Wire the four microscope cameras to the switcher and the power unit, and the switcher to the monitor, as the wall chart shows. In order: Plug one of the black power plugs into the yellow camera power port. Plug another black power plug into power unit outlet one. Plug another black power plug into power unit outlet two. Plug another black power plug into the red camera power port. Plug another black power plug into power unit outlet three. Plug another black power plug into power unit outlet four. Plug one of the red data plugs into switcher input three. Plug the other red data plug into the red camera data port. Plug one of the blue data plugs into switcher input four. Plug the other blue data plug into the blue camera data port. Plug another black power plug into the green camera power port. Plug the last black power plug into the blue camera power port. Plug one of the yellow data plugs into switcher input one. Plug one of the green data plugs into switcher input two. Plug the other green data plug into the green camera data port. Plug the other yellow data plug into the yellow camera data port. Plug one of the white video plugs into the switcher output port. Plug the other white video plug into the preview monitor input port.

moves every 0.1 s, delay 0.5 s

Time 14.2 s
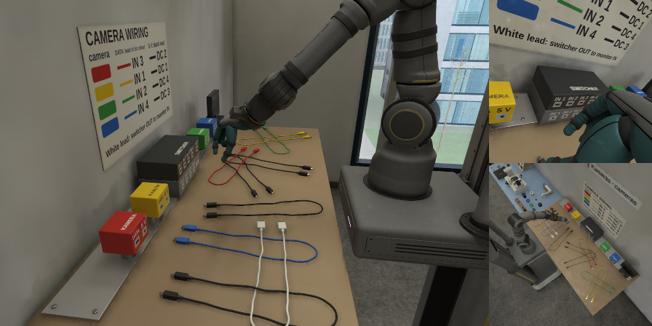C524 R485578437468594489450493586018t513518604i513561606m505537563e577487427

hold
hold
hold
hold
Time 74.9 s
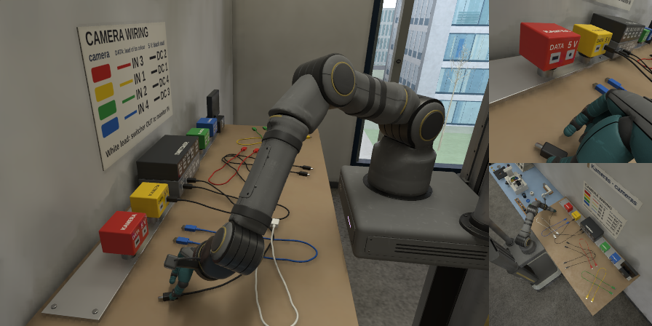C524 R467618372453587489480501598017t513519604i512560606m505536562e535528397

Rt500502500i500496500
Rt500505500i500494500
Ri500493500
Rt500504500i501493499
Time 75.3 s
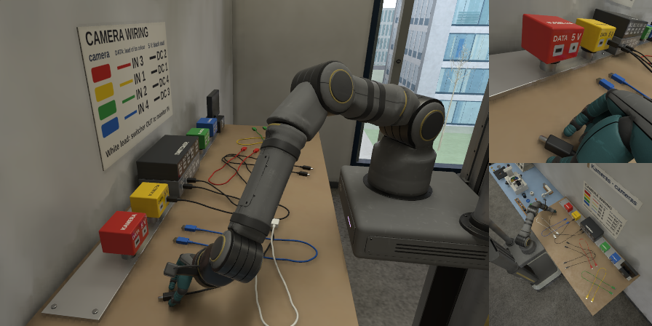C524 R467621371452587489480501598017t513519604i513560606m505536562e535531396

Rt500504500i501493499
Ri501494500
Rt499503500i500496500
Rt499504500i500496500
Rt499505500i500495500
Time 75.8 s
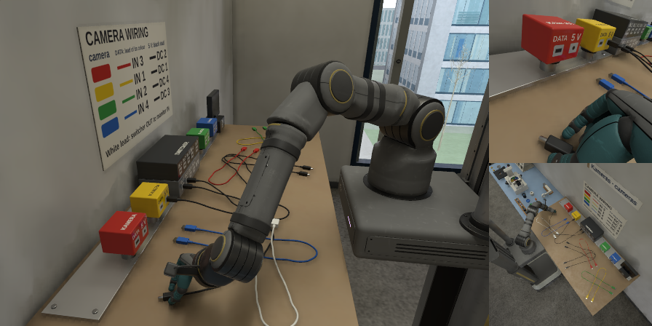C524 R467621371452587489480501598010t513523604i513555606m505536562e535531396

Rt499501500i500499500
Rt500511497i502489496m500500499
Rt501520492i504480490m500500497
Rt502527488i505475486
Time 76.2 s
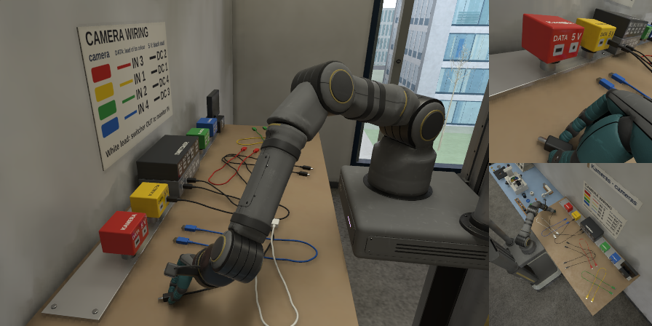C524 R467621371452587489479501598005t514525605i514549606m505536562e535531396

Ri505477487m500500497
R499494502t502527488i505476487m500500497
R499487502
R499477504t501520492i503481491m500500497
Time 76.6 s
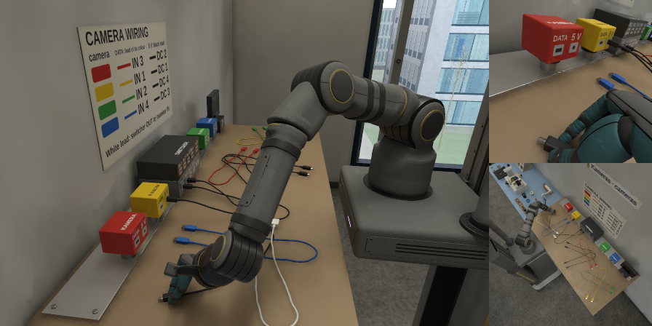C524 R467621371452587489479501598002t514527605i514546605m505536561e535531396

R499471508500501500500t501512496i502488495
R497472518500503500500m500500497
R495477529500505500500i501488495
R493482537500507500500m500500498
